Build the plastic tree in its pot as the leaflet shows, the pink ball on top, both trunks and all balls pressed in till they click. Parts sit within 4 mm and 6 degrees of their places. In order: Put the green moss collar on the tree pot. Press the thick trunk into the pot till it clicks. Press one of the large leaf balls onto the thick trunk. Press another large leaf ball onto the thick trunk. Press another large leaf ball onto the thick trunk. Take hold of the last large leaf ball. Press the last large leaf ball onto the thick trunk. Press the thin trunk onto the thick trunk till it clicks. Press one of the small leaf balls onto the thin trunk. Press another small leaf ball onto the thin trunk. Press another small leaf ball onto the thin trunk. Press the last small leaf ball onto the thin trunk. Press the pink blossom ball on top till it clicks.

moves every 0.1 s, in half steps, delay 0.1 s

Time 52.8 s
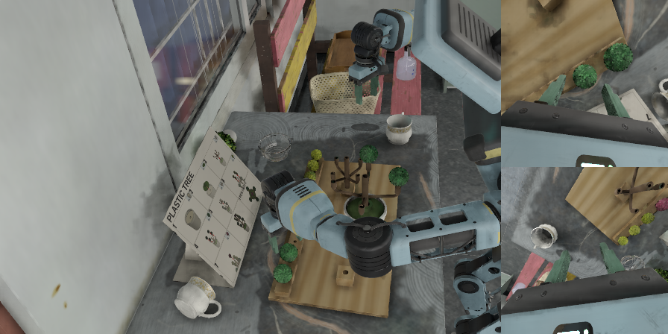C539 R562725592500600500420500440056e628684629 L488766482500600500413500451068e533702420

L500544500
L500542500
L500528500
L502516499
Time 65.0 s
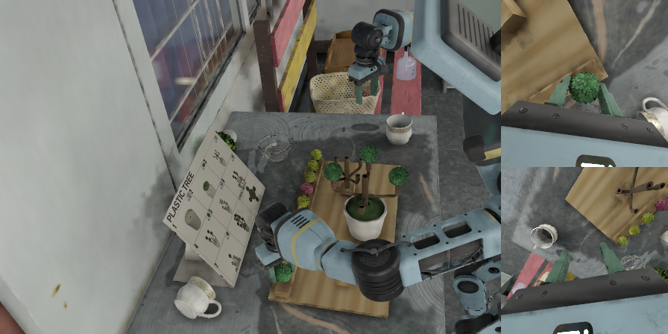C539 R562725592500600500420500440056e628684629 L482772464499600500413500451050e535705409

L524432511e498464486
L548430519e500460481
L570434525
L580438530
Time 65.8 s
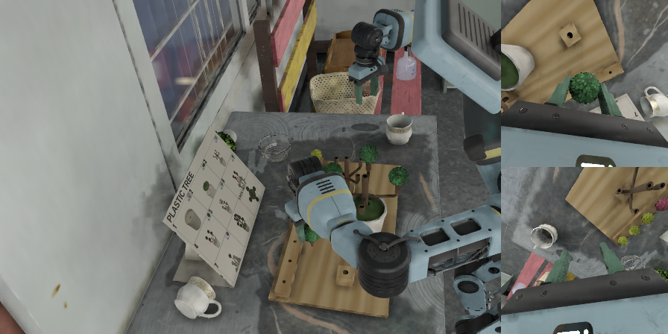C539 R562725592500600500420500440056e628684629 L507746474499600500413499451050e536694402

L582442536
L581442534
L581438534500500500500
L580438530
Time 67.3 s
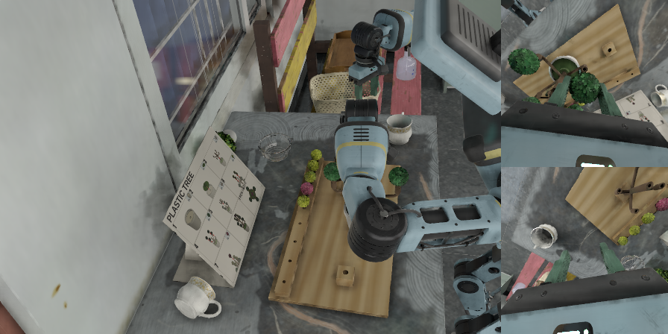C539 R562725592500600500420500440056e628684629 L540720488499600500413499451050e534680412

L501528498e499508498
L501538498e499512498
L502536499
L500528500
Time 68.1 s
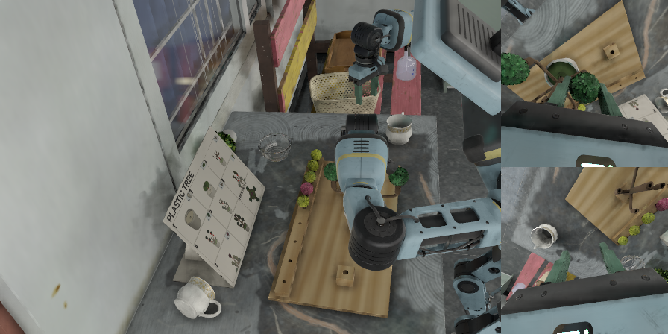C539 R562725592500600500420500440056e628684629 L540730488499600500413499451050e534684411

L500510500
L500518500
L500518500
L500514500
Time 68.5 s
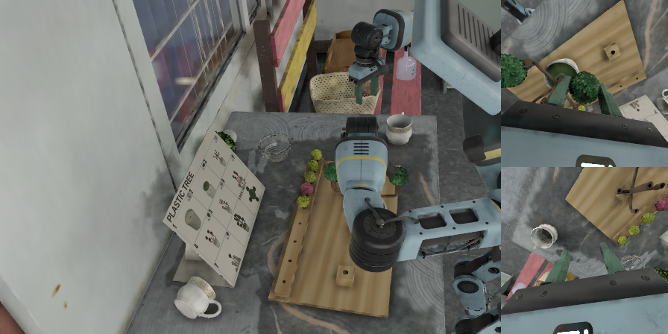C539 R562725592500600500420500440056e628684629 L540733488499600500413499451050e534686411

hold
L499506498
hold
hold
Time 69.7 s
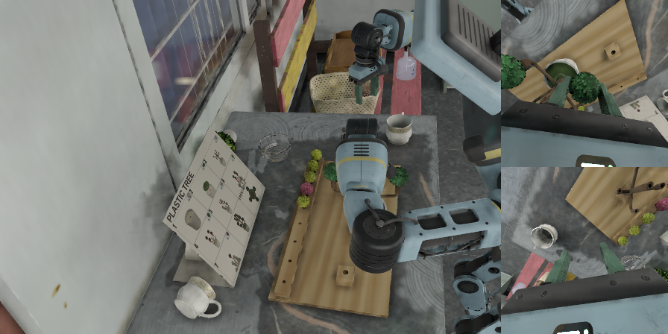C539 R562725593500600500420500440056e628684629 L540733488499600500413499451050e534686411

hold
L498496499
hold
L500496500
L500500500
hold
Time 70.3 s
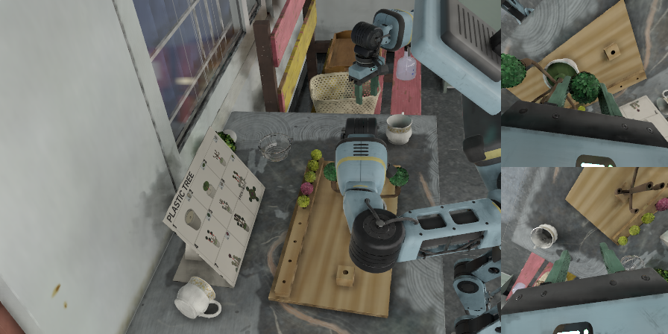C539 R562725592500600500420500440056e628684629 L540733488499600500413499451050e534686411

L500498500
L500490500
L500482500
L501478502
L500478500
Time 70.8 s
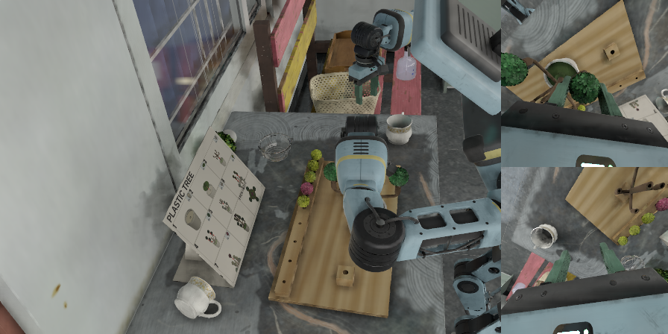C539 R562725592500600500420500440056e628684629 L540730488499600500413499451050e534684411

L500486500
hold
L500500500
hold
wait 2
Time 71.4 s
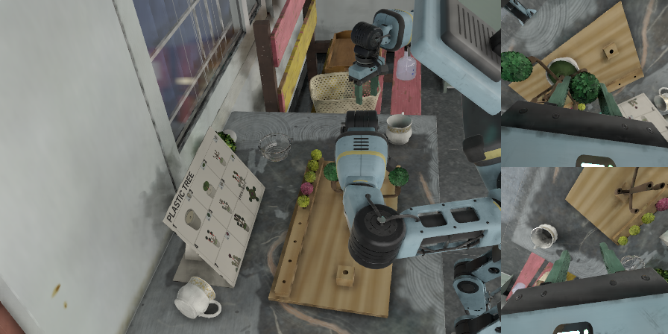C539 R562725592500600500420500440056e628684629 L540728488499600500413499451050e534683411

L500502500
L500506500
L500510500
L500512500
L500510500
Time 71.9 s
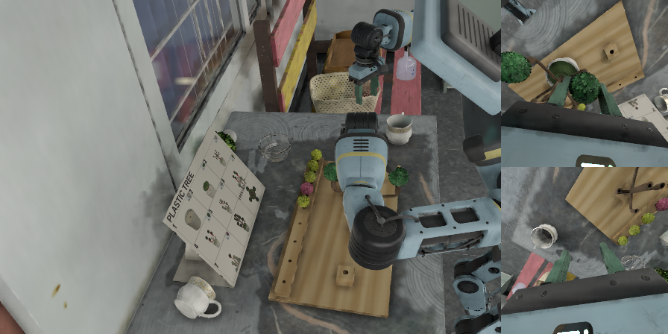C539 R562725592500600500420500440056e628684629 L540730488499600500413499451050e534684411

L500506500
hold
hold
hold
L500508500
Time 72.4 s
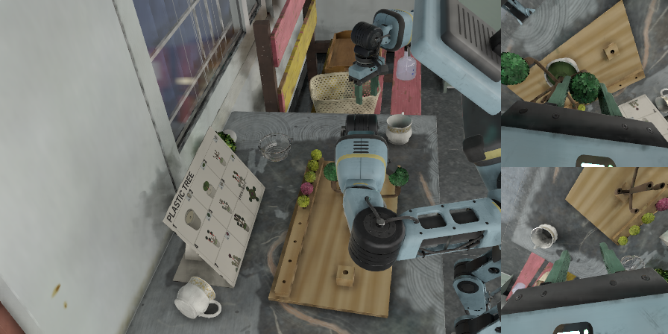C539 R562725592500600500420500440056e628684629 L540731488499600500413499451050e534685411

L500518500
L500518500
L500514500
hold
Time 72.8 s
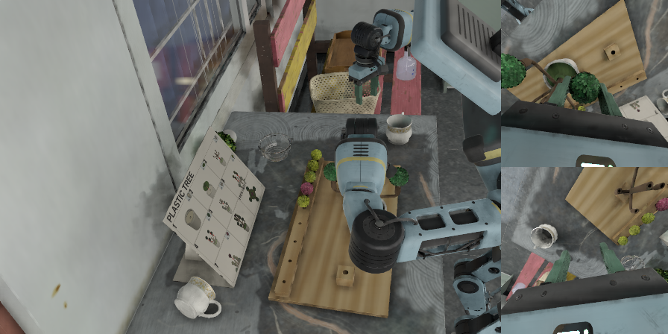C539 R562725592500600500420500440056e628684629 L540733488499600500413499451050e534686411

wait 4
L500504500
L498500501
hold
hold
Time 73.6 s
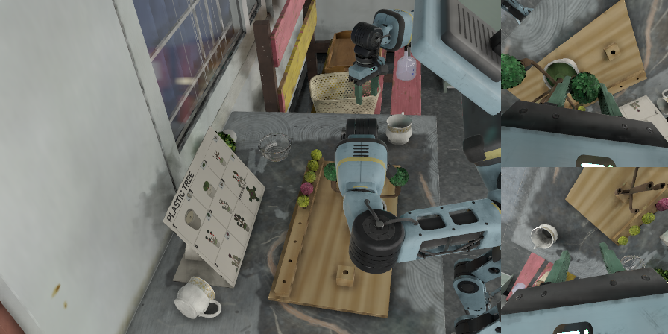C539 R562725592500600500420500440056e628684629 L540733488499600500413499451050e534686411

L501500502
hold
hold
L500500500500498500518
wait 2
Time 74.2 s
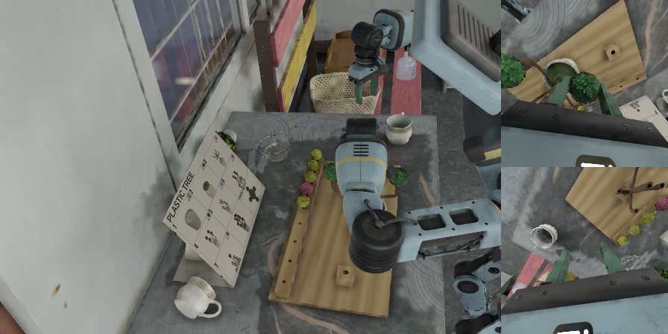C539 R562725592500600500420500440056e628684629 L540733488499600500413499451066e534686411

hold
hold
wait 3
R491506486500506500484 L500482500e502484499
R482514470500514500500 L499462498e504472499
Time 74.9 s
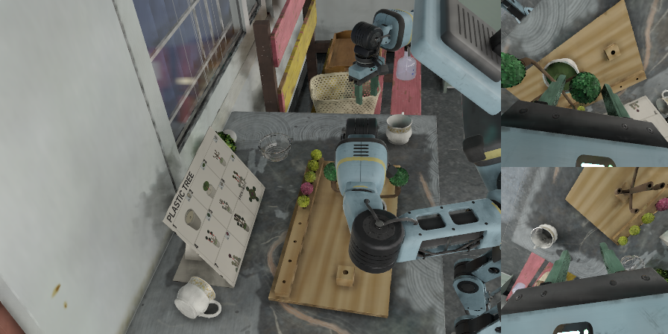C539 R561725591500600500419500442055e627684629 L540732488499600500413499451068e534685411

R470522449500524500500 L498440494
R459528435500530500500 L495432483
R454528426500534500500 L485452450
R453528422500536500500 L477480417
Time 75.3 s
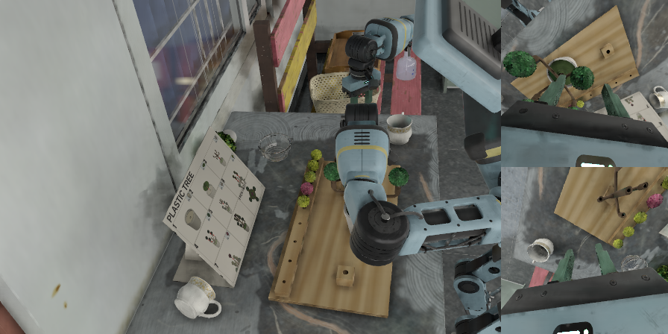C539 R553731579500600500408500460040e615684624 L538720483499600500413499451068e536679407

R455530420500536500500 L472496402
R455532422500536500500 L470496402
R456532424500536500500 L468494403
R457530429500534500500 L468494403e544502418
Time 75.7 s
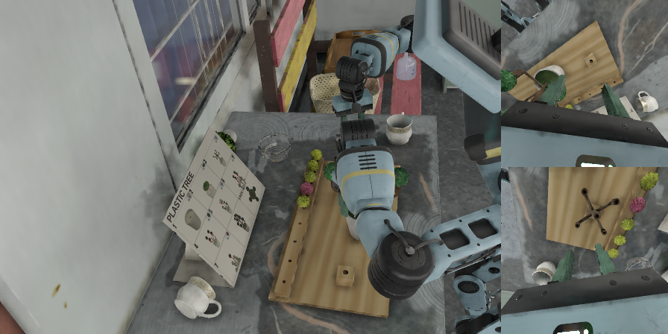C539 R544737561501600500401501486040e599686615 L532719462499600500413499451068e543682387

R469522447501528502500 L473496404
R481516464499518502500 L476496409
R490508482498508501500 L481496431
R496504493500504500500 L485496452
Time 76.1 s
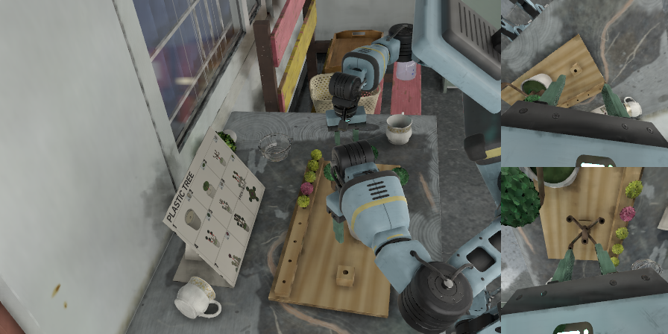C539 R539741552500600500400500500040e592688609 L527718443499600500413499451068e553683373

L490498476
hold
L500500500
hold
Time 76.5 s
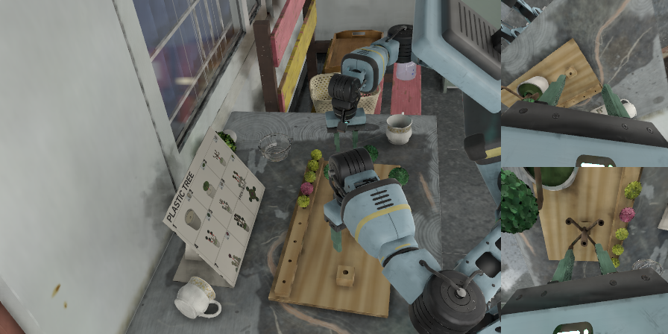C539 R539741552500600500400500501040e592688608 L526717439499600500413499451068e555684371

R500500500
hold
R500504500
R500516500
R501530502
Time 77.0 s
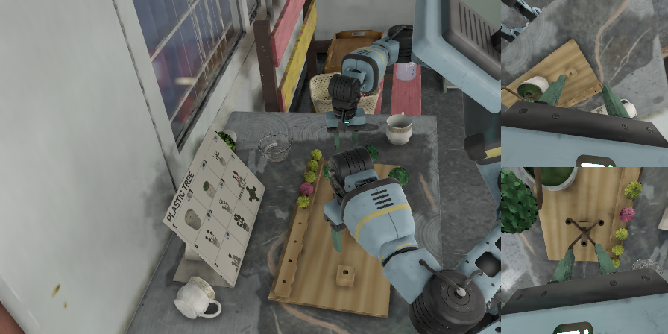C539 R539742552500600500400500501040e592689609 L526717440499600500413499451068e555684371

R501548502e501516502
R501560502
R502554499
R500536500 L500498500
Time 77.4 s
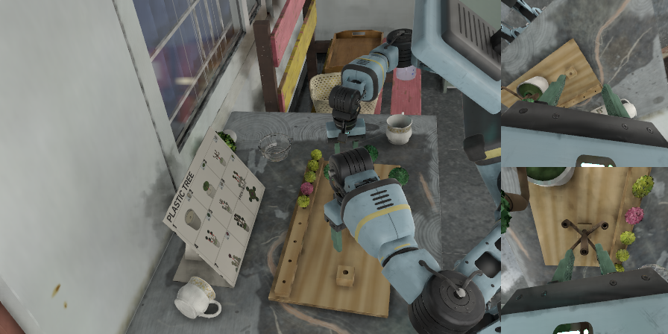C539 R539752552500600500400500501040e592692609 L526717440499600500413499451068e554684371

R500520500
R500508500
R500502500
R500502500
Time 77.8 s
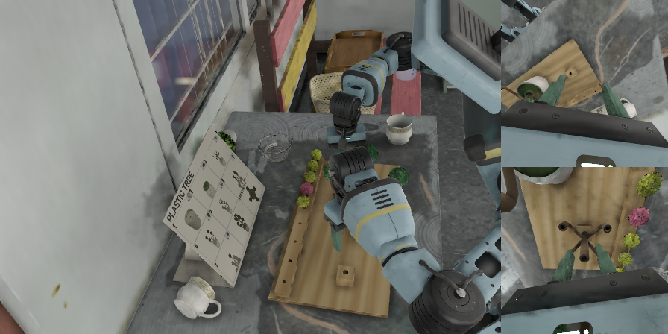C539 R539756552500600500400500501040e592695609 L526717440499600500413499451068e554684371

hold
hold
hold
R500500500500500500466
hold
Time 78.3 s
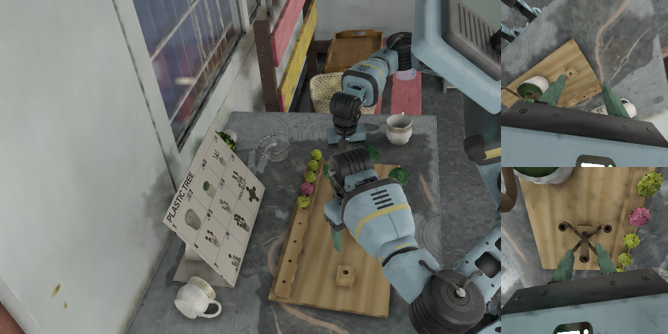C539 R539756552500600500400500501038e592695609 L526717440499600500413499451068e554684371

hold
hold
hold
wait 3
R500480500
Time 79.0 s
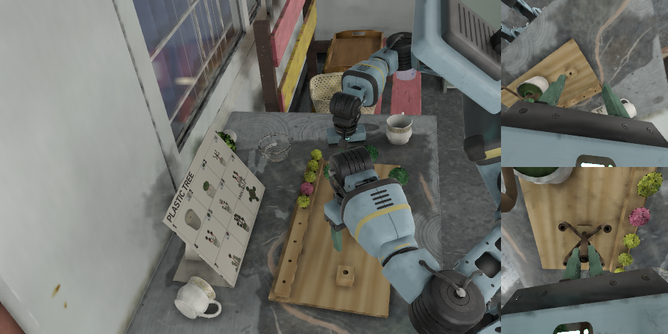C539 R539756552500600500400500501014e592695609 L526717440499600500413499451068e554684371

R500458500
R500436500
R499424498
R498408499
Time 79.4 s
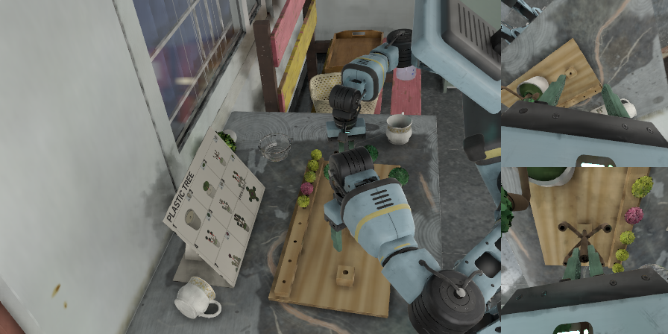C539 R539746552500600500400500501014e592689609 L526717440499600500413499451068e554684371

R498398499e498446494
R500394500e500442494 Le501496502
R502394499
R493396492500494500500
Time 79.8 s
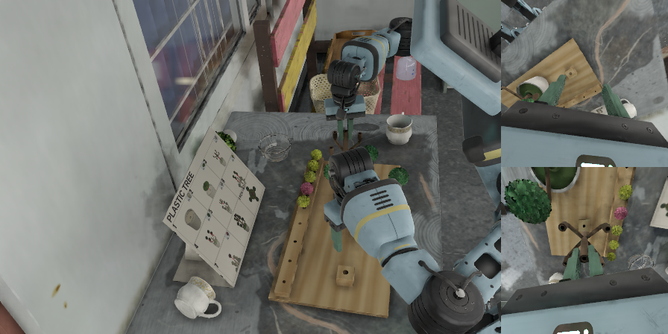C539 R539728552500600500400500501014e592681608 L526718440499600500413499451068e554684371

R480408477500486500500
R466440456500476500500
R458470440500468500500
R471484432500466500500e462478443
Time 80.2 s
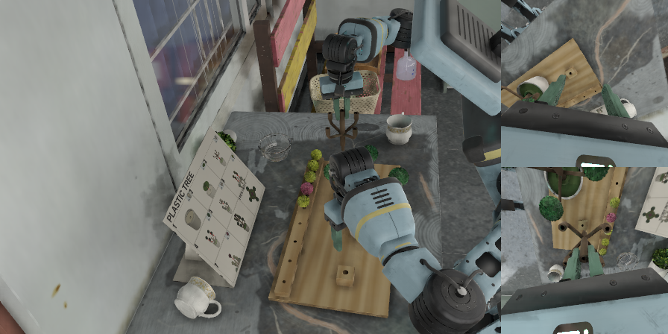C539 R534708546500600500401500488014e585672597 L527717440499600500413499451068e554684371

R489480430500464500500e476462449
R511472432501464502500e485462459
R528468433500464500500e487474464
R533466431498464501500e488480468
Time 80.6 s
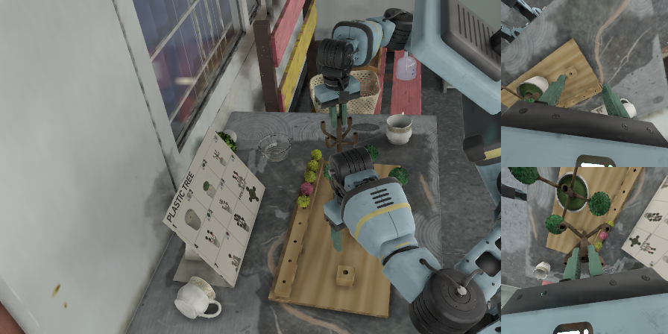C539 R534703531500600500407500462014e581664588 L526717439499600500413499451068e555683371

R535468431500464500500e493468464 Le498506501
R539466429500466500500e498456461
R540468433500468500500e498464461
R532474448500474500500e497478470
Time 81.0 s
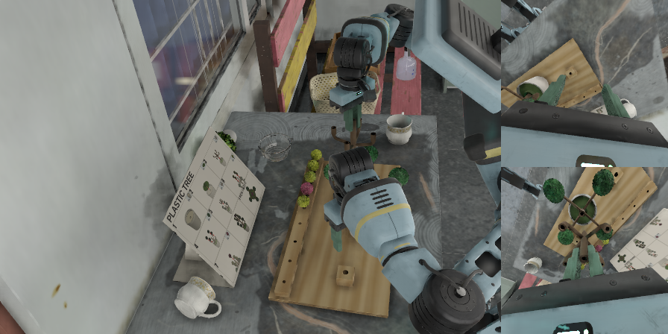C539 R542696516500600500421500439014e580657580 L526717440499600500413499451068e554684371

R521484466499482498500
R507490483
R502500493500496500500
hold
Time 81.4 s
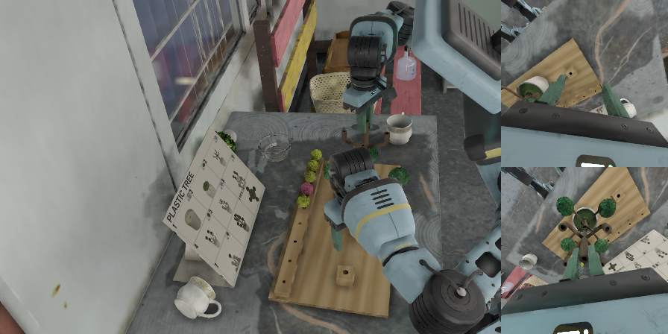C539 R546693510500600500428500431014e580656576 L526717440499600500413499451068e554684371

hold
hold
hold
R498500501
hold
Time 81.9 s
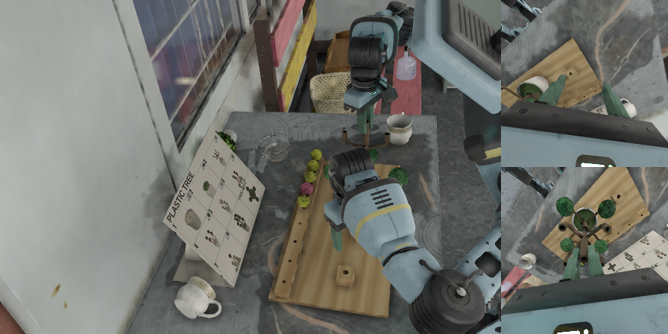C539 R546693509500600500429500430014e579656576 L526717440499600500413499451068e554684371

hold
hold
R499516498500502500500
R501532496
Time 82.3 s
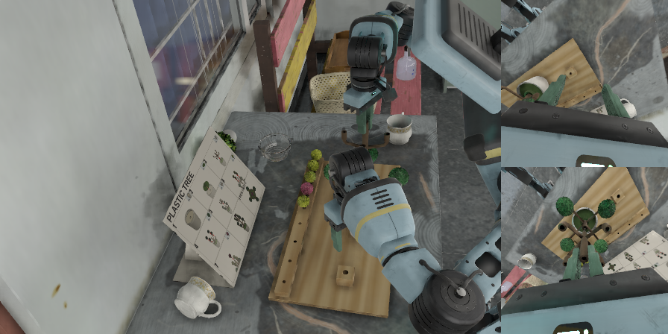C539 R546694509500600500428500430014e579656576 L527717440499600500413499451068e554684371

R499542498
R498540499
R498532499
R500524500
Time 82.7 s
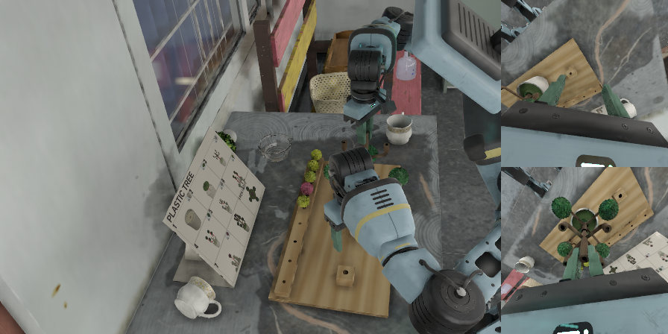C539 R546702509500600500428500431014e578660577 L526717440499600500413499451068e554684371

R500512500498502501500
R500504500
hold
hold
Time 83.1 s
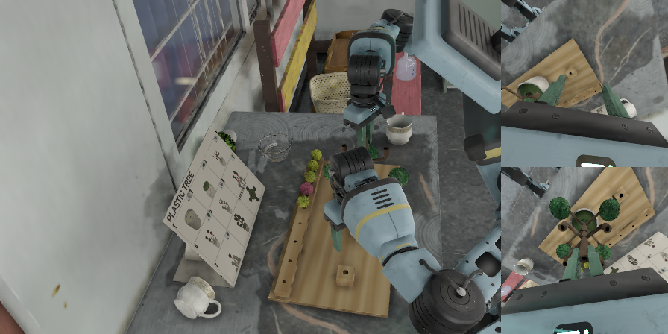C539 R546704509500600500427500431014e577661578 L526717440499600500413499451068e554684371

R499510498
R499520498
R499522498
R500516500
R500510500
